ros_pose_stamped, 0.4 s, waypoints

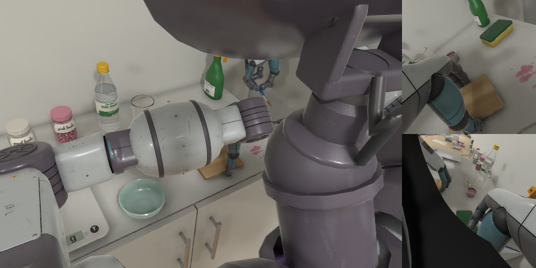R 691 -523 102, -19 8 -98, 35 94 1, 0, tips 24 45 134, 27 67 136, 9 56 79. L 556 -278 20, 0 1 -100, -100 6 0, 85, tips 21 -5 153, 30 -110 155, 6 -111 154. Camera 70 162 639, 62 -47 -64, -54 -83 8
right_pose: {position: {x: 0.6908, y: -0.5235, z: 0.1024}, orientation: {x: -0.177, y: -0.979, z: -0.022, w: 0.099}}
right_gripper: {position: 0.0000}
right_thumb: {thumb_x: 0.0243, thumb_y: 0.0453, thumb_z: 0.1335}
right_index: {index_x: 0.0274, index_y: 0.0672, index_z: 0.1359}
right_middle: {middle_x: 0.0085, middle_y: 0.0556, middle_z: 0.0788}
left_pose: {position: {x: 0.5563, y: -0.2776, z: 0.0200}, orientation: {x: -0.686, y: 0.727, z: 0.001, w: 0.002}}
left_gripper: {position: 0.0851}
left_thumb: {thumb_x: 0.0212, thumb_y: -0.0052, thumb_z: 0.1535}
left_index: {index_x: 0.0299, index_y: -0.1103, index_z: 0.1545}
left_middle: {middle_x: 0.0060, middle_y: -0.1110, middle_z: 0.1543}

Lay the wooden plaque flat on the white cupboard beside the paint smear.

right_pose: {position: {x: 0.6908, y: -0.5236, z: 0.1025}, orientation: {x: -0.177, y: -0.979, z: -0.022, w: 0.099}}
right_thumb: {thumb_x: 0.0245, thumb_y: 0.0509, thumb_z: 0.1312}
right_index: {index_x: 0.0284, index_y: 0.0602, index_z: 0.1320}
right_middle: {middle_x: 0.0085, middle_y: 0.0556, middle_z: 0.0787}
left_pose: {position: {x: 0.5561, y: -0.2775, z: 0.0277}, orientation: {x: -0.686, y: 0.728, z: 0.002, w: 0.002}}
left_gripper: {position: 0.0699}
left_thumb: {thumb_x: 0.0223, thumb_y: -0.0231, thumb_z: 0.1535}
left_index: {index_x: 0.0298, index_y: -0.0975, index_z: 0.1545}
left_middle: {middle_x: 0.0060, middle_y: -0.1032, middle_z: 0.1536}
